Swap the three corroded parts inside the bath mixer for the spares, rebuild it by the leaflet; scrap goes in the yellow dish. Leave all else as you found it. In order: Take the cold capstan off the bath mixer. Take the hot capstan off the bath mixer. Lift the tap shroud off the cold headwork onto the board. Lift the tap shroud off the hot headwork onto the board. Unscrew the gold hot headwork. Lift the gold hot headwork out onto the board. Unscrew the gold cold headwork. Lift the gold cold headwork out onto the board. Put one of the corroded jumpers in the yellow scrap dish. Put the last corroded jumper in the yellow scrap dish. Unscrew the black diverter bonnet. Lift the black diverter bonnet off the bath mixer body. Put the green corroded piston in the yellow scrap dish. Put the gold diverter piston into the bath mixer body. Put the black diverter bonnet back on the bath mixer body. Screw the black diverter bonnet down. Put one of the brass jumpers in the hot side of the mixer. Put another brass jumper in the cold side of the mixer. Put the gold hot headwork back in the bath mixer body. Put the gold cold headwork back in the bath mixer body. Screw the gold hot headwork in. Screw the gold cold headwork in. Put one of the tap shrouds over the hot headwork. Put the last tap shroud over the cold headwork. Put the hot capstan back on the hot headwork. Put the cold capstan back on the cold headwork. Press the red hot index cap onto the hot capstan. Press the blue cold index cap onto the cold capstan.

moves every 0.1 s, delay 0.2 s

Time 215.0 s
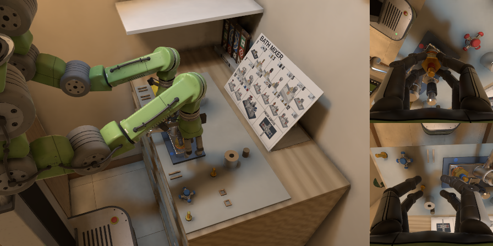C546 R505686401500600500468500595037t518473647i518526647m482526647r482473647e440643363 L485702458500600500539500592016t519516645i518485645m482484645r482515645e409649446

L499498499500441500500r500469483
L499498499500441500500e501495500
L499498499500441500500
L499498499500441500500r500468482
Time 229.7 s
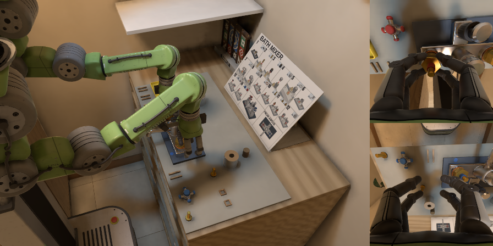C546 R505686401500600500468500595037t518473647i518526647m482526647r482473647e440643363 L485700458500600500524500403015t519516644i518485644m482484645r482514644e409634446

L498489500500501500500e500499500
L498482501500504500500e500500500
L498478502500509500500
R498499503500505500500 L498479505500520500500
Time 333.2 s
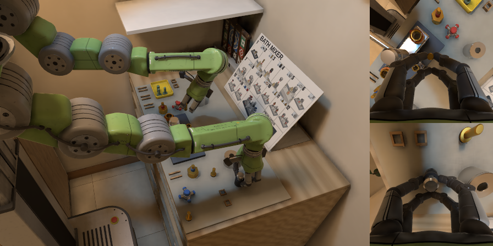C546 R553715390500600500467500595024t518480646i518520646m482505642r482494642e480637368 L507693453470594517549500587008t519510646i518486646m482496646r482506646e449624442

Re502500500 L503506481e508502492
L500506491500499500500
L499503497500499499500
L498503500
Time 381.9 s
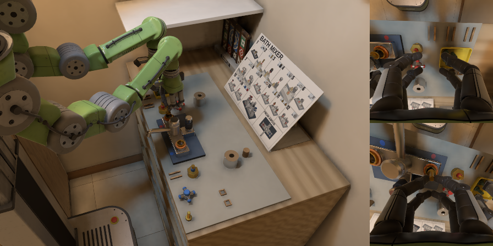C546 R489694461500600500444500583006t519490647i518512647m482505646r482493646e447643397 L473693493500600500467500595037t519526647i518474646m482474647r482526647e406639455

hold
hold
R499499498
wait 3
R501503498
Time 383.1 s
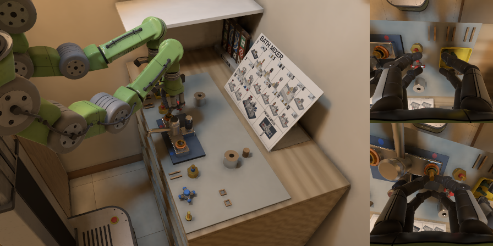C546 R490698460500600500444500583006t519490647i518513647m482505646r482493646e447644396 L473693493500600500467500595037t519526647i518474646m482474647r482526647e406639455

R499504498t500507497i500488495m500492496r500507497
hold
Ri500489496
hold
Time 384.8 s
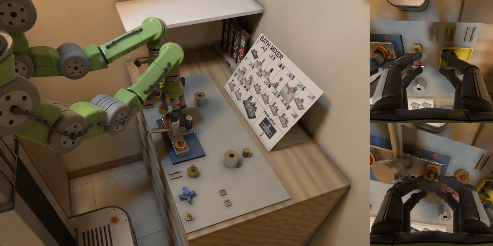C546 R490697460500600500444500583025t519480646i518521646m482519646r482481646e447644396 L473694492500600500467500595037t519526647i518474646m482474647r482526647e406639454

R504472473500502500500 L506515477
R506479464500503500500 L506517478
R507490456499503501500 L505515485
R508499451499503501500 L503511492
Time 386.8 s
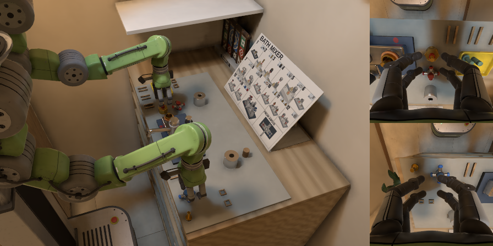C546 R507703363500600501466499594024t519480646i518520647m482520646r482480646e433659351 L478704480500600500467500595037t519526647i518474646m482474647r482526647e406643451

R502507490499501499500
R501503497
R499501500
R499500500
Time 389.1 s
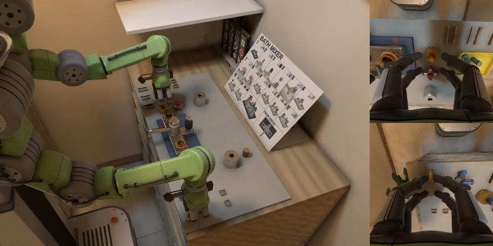C546 R509712358500600500467500595009t519487647i518512647m482512647r482487646e433661350 L477704481500600500467500595037t519526647i518474646m482474647r482526647e406643451

Rm500495500r500504500
Rm500496500r500504500
Rr500504500
Rt500503499i500496498m500497498r500503499
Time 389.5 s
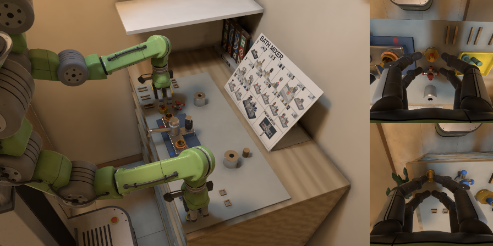C546 R509712358500600500467500595010t519486647i518512647m482506647r482492647e433661350 L477704481500600500467500595037t519526647i518474646m482474647r482526647e406643451

Rt500508497i500488495m500489495r500510495
Rt500513494i500481491m500482490r500516491
R499499500t500514493i500480490m500480489r500518490
R499495500t500514494i500481491
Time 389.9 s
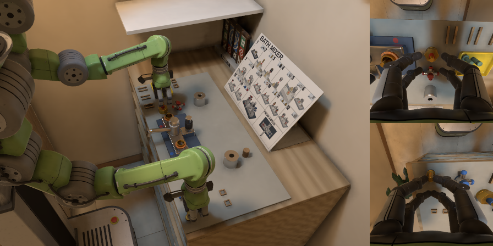C546 R509712358500600500467500595006t519488646i518510646m482504646r482494646e433661350 L477704481500600500467500595037t519526647i518474646m482474647r482526647e406643451

R499489501
R498481503t500511496i500484493m500484492r500515493
R498474506500501500500t500506497i500489496m500490495r500509496
R498469514500502500500t500506498i500490497m500491496r500508497
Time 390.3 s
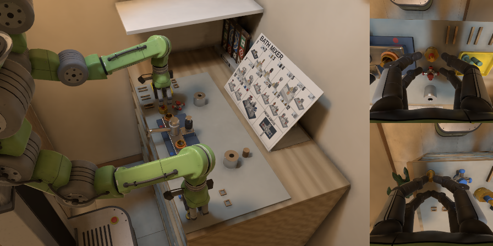C546 R508708358500600500467500595005t519488646i518510646m482504646r482494646e433660350 L477704481500600500467500595037t519526647i518474646m482474647r482526647e406643451

R497468522500503501500t500508497i500488495m500489495r500510495
R496473532500503501500t500510496i500486494m500487494r500513494
R495480541500504500500t500511495i500484493m500485492r500515493e507486511
R494488548500506500500t500512495i500482492m500483491r500516492e506486513
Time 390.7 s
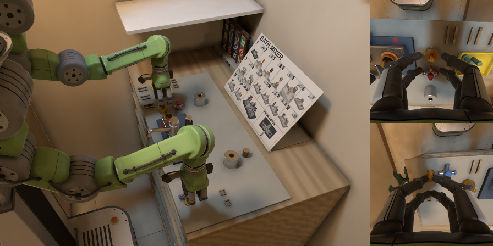C546 R508695367500600500471500596006t519488646i518510647m482504646r482493646e435656352 L477704481500600500467500595037t519526647i518474646m482474647r482526647e406643451

R493493551500506500500t500508497i500488495m500489495r500510495e508492515
R493496553501506500500t500509496i500487494m500487494r500512494e510497517
R493497554501506500500t500511495i500485493m500485492r500514493
R494498553501506500500t500512495i500483492m500483491r500516492
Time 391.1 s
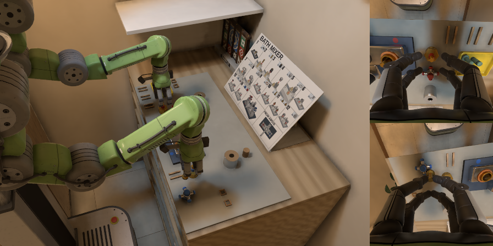C546 R505692389500600499479501598006t519488646i518510647m482504646r482493646e438652359 L477704481500600500467500595037t519526647i518474646m482474647r482526647e406643451

R494498553501506500500t500514494i500481491m500481490r500518491
R494499550501506500500i500481490
R494500546501506500500t500513494
R496502534501504500500
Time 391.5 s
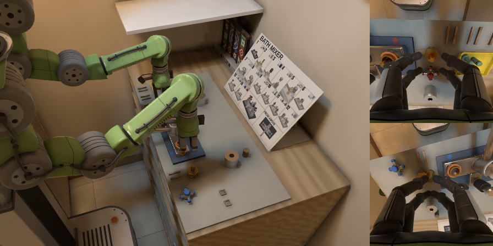C546 R503691412500600499488501599005t519488646i518510646m482504646r482493646e443651369 L477704481500600500467500595037t519526647i518474646m482474647r482526647e406643451

R497502523501503500500
R498503511
R500503503t500511495i500484493m500484492r500515493
R500502499t500507497i500490496m500490496r500509496
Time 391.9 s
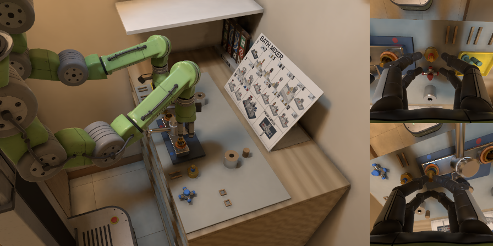C546 R501692423500600499493501600005t519488646i518509646m482504646r482493646e446651375 L477704481500600500467500595037t519526647i518474646m482474647r482526647e406643451

R500501498t500506498i500492497m500492497r500507497
R500501498
hold
hold
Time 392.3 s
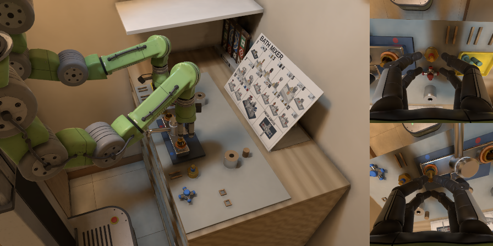C546 R502694423500600500493500600006t519488647i518510647m482504646r482493646e446651375 L477704481500600500467500595037t519526647i518474646m482474647r482526647e406643451

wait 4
R499500498
hold
hold
hold
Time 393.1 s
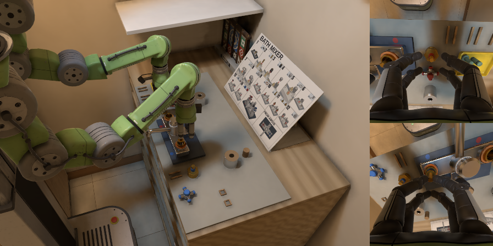C546 R502694423500600500493500600006t519488647i518510647m482504646r482493646e445652374 L477704481500600500467500595037t519526647i518474646m482474647r482526647e406643451

R499504499
R499510499
R499516499
R500518499
R499514499
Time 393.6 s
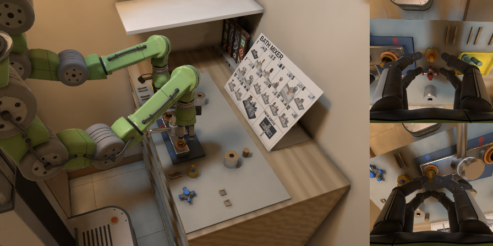C546 R502698423500600500493500600006t519488647i518510647m482504646r482493646e445653374 L477704481500600500467500595037t519526647i518474646m482474647r482526647e406643451

R499507500t500508497i500489496m500490495r500510496
R499503499t500507497i500491497m500492496r500508497
hold
Ri500491496m500491496r500509496
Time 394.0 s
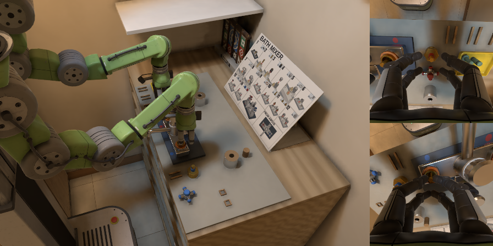C546 R502702423500600500493500600006t519488647i518510647m482504646r482493646e445655374 L477704481500600500467500595037t519526647i518474646m482474647r482526647e406643451

Rt500508497i500488495m500489495r500511495
Rt500507497i500490496m500491496r500509496 L500500500
R499500499t500502499i500497499m500497499r500503499 L499502500500501500500
R499499499t500499500i500501500m500501500r500499500 L498506500500502500500
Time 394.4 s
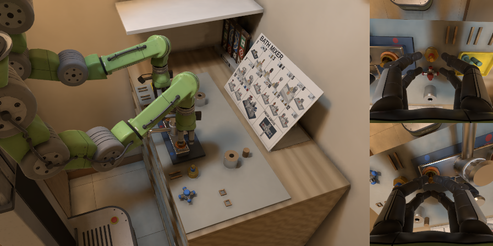C546 R502702423500600500493500600006t519488647i518510647m482504646r482493646e445655374 L477704481500600500467500595037t519526647i518474646m482474647r482526647e406643451

Rt500499500i500502500m500501500r500498500 L498513500500502500500
Rt500498500i500502500m500502500r500498500 L499519500500502500500
Rt500498500i500502500m500502500r500498500 L499522499
Rt500495500i500506500m500507500r500493500 L499520499t500497500i500502500m500503500r500497500
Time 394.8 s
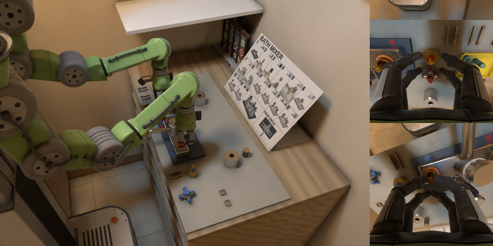C546 R502702423500600500493500600010t519486647i518512647m482506647r482490646e445655374 L477709481499600499470500595037t519526647i518474646m482474647r482526647e406645451

R499496499t500493500i500508500m500513500r500490500 L499514499501500499500t500492500i500508500m500508500r500492500
R499491499t500500499i500502500m500507500r500496500 L499507499t500488500i500512500m500512500r500489500
R499484497500499500500t500497500i500504500m500509500r500494500 Lt500496499i500506499m500506499r500494499
R501480494500498500500t500493500i500508500m500511500r500491500 Lt500486494i500522491m500522491r500478491
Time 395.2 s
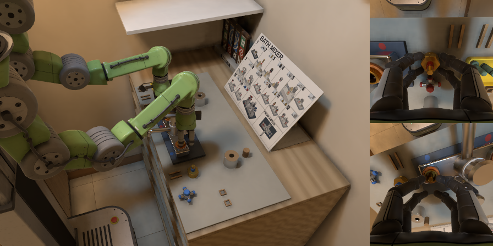C546 R502700423500600500493500600022t519480647i518518647m482516647r482483646e445654374 L477716481500600500470500596023t519519647i518479647m482480647r482519647e406647451

R503483487500496500500 Lt500474485i500538477m500538477r500463477
R504490478500493500500 Lt500470482i500541473m500541473r500459472
R506501468500490500500 Lt500477488i500532482m500532482r500467481
R508511462500489500500
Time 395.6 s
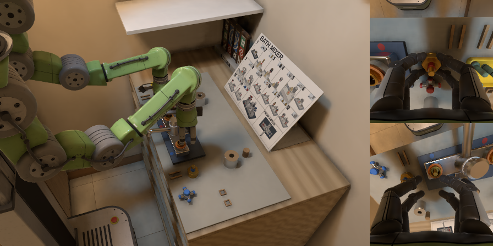C546 R503694418500600500487500599035t519474647i518525647m482526647r482475646e445652371 L477716481500600500470500596016t519516645i518484645m482485645r482515645e406648451

R509517461500489500500 Lt499478489i500533482
R508518467500490500500
R506516476499493500500
R504512485499496500500
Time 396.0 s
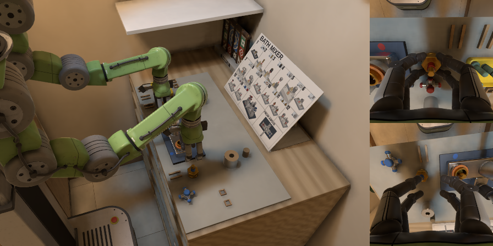C546 R507701401500600501470499595036t519473647i518526647m482526647r482474646e442656364 L477716481500600500470500596016t519516645i518484645m482484645r482515645e406648451

R502507493500498499500
R501503498500499499500
hold
hold
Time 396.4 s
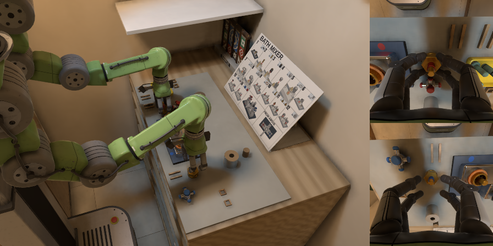C546 R509704399500600500467500594036t519473647i518526647m482526647r482474646e442657362 L477716481500600500470500596016t519516645i518484645m482484645r482515645e406648451

hold
R499502499500502500500 L499495499
R499506500500505500500 L499490499
R499513500500505500500 L500481498500498500500
R499519500500504500500 L501473495500495500500
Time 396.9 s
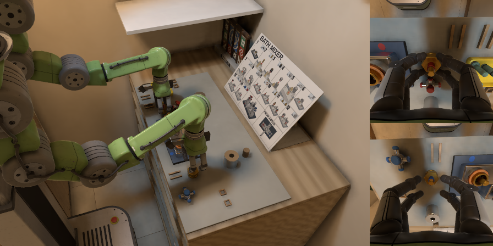C546 R509705399500600500469500595036t519473647i518526647m482526647r482474646e442657363 L477715481500600500470500596016t519516645i518484645m482484645r482515645e406647451

R498522499 L503466490500490500500t499475487i500537478m500536478r500463478
R498520499t500503500i500496500m500497500r500503500 L504464484500483500500t499471484i500541473m500540474r500460473
R499514499t500508500i500491500m500491500r500508500 L507467475500473500500t499468481i500544469m500544469r500456469
R499507499t500512500i500488500m500488500r500512500 L510473467499465501500
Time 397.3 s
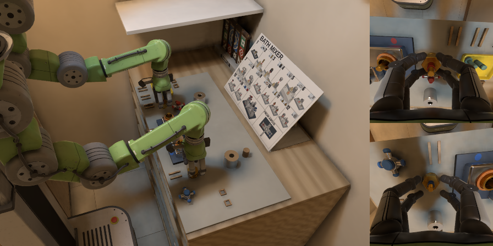C546 R508713399499600499474500597036t519474647i518526647m482526647r482474646e441660362 L478703478500600501460500592016t519515645i518484645m482484645r482515645e406642450

R499502499t500510497i500485495m500486496r500514496 L512480463499460501500t499469481e509488493
Rt500501500i500498500m500498500r500501500 L512487463499460500500e508494493
R499500499t500510496i500484494m500486495r500515495 L509494471499468500500
Rt500523490i500467483m500468484r500532484 L506498481499479500500
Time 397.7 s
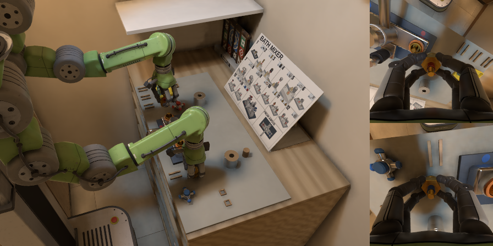C546 R508716399500600500474500597018t519483646i518517647m482517646r482482646e441660362 L483694465500600500420500560015t519515644i518484645m482485645r482515645e408637447

Rt500535479i500453466m500454467r500547468e501499500 L502501490500489500500e503504498
Ri500452465m500454466r500546467 L500502496500496500500e502507500
Rt499531481i500455468m500457470r500544470 L499502499
Rt499529483i500457471m500458472r500542472 L499501500
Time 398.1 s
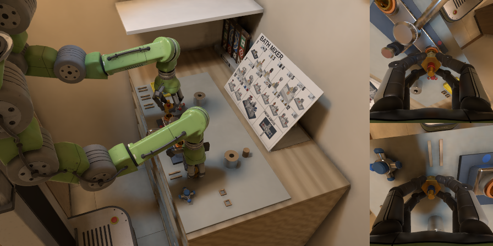C546 R509716399500600500474500596014t519485645i518516646m482515646r482484646e441660362 L485693458500600500407499536015t519515644i518484645m482485645r482515645e409637446

Rt499529484i500457472m500459473r500541473
Rt499528484
Ri500458472m500460474r500541474 L499499500
hold
hold
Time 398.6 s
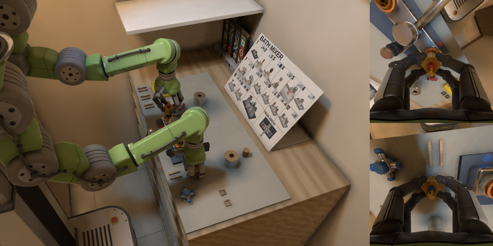C546 R508716399500600500474500596014t520485645i518516646m482515646r482484646e441660362 L485694458500600500407500536015t519515644i518484645m482485645r482515645e409638446

hold
hold
hold
R499498501
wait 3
R499499499 L498502499
L498505500
L498510500500499500500
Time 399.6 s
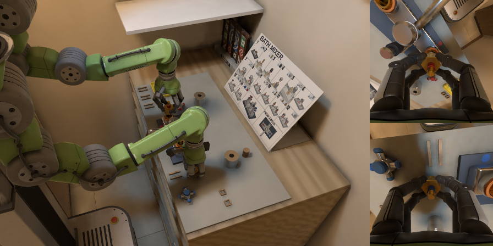C546 R508716399500600500474500596014t520485645i518516646m482515646r482484646e441660362 L485694458500600500407500536015t519515644i518484645m482485645r482515645e409638446

L499513500
L499511500
L499507500500502499500
L499502500500512499500
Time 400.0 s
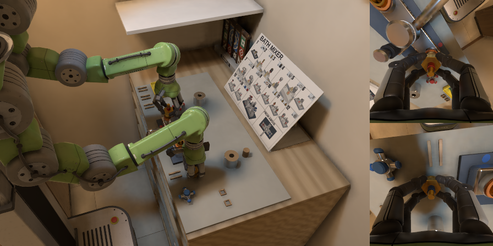C546 R508716399500600500474500596014t520485645i518516646m482515646r482484646e441660362 L485699458499600500406499535015t519515644i518484645m482485645r482515645e409640446

L499500499500525499500
L499499499500540500500
L499499499500552500500
L499499499500558500500i501544469m501543470r501456469
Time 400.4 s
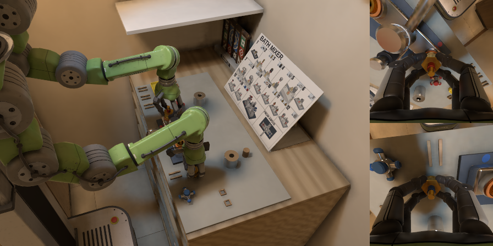C546 R508716399500600500474500596014t520485645i518516646m482515646r482484646e441660362 L485701458500600500418500558015t519515644i518484645m482485645r482515645e409642446

L499499499500559500500i501544469m501543470r501456469
L499499499501559500500t498469482i501544469m501543470r501456469
Rt498528485i501458473m501460474r501541474 L499499499500559500500t498470483i501543470m501542471r501457470
L499499499500559500500t499472484i501542472m501541473r501459472
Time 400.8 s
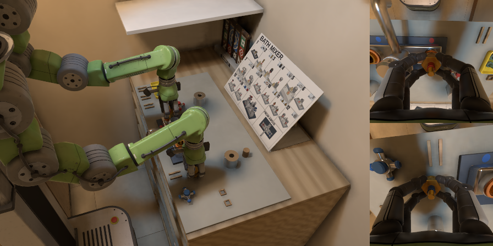C546 R508716399500600500474500596014t520485645i518516646m482515646r482484646e441660362 L485701458500600500500500600015t519515644i518484645m482485645r482515645e409645446

L499499499500559500500t499473485i501540474m501540474r501460474
Ri501458473m501460474r501540474 L499499499500558500500i501540475m501539475r501461475
Rt499528485i501458473m501460475r501540475 L499499500500558499500t499474486i501539475m501538476r501462475
Rt499527485i501459473m501461475r501540475e501499501 L499499500500559499500i501539476m501538476r501462476e502512500
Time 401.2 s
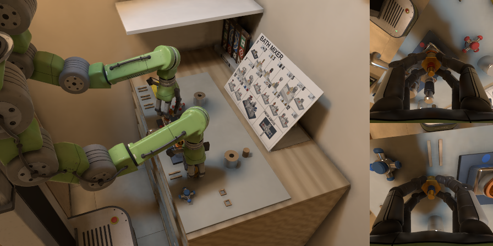C546 R508716399500600500474500596015t519485645i518516646m482515646r482484646e441660362 L485701458499600500569501573015t519515644i518484645m482485645r482515645e410648446

Ri501459474m501461475r501540475 L499499500500557500500t499480491i501531484m501530484r501470484
Ri501459473m501461475r501540475 L499499500500546500500t500493497i500512496m500511496r500489496
Ri501458473m501461475r501540475 L499499500500534499500t500501500i500500501m500500501r500500501
Ri501458473m501460475r501540475 L499500500500518499500t500501500i500499500m500499500r500501500
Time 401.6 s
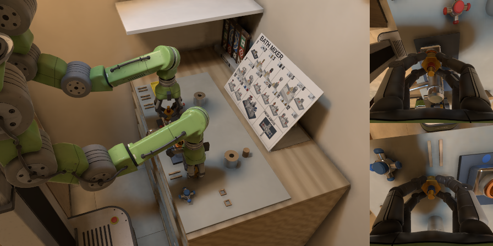C546 R508716399500600500474500596015t519485645i518516646m482515646r482484646e441660362 L485701458499600500600501498016t519515645i518484645m482484645r482515645e410652446

Ri501458473m501460475r501540475 L499499500500506500500t500501500i500499500m500499500r500501500
Ri501458473m501460475r501540475 L499497500t500502500i500499499m500499499r500501499
Ri501458473m501460475r501540475 L499494500500498500500t499506500i500495500m500494500r500506500
Ri501458473m501461475r501540475 L499492501500488500500t499508501i500494500m500492500r500508500
